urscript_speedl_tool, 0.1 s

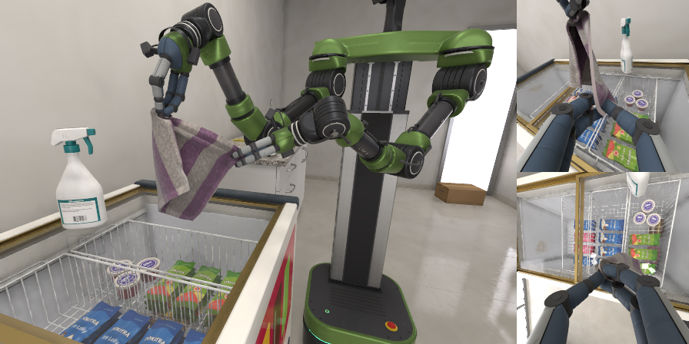R -197 0 512, -25 93 -26, 12 30 95, 0, tips 0 -6 144, 12 8 146, -12 2 146. L -44 120 579, -90 36 -23, -13 28 95, 0, tips 0 7 146, 12 -6 148, -12 -2 146. Camera 1163, 0 25 97, 100 -1 0

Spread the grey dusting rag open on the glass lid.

speedl(in_tool([0.112, 0.051, 0.075, -0.05, 0.06, 0.12]), a=5) # right
rq_move(255) # right
set_thumb([0.000, 0.000, 0.000]) # right
set_index([0.000, 0.000, 0.000]) # right
set_middle([0.000, 0.000, 0.000]) # right
speedl(in_tool([0.062, -0.114, -0.029, 0.12, -0.31, 0.48]), a=5) # left
rq_move(255) # left
set_thumb([0.000, 0.000, 0.000]) # left
set_index([0.000, 0.000, 0.000]) # left
set_middle([0.000, 0.000, 0.000]) # left
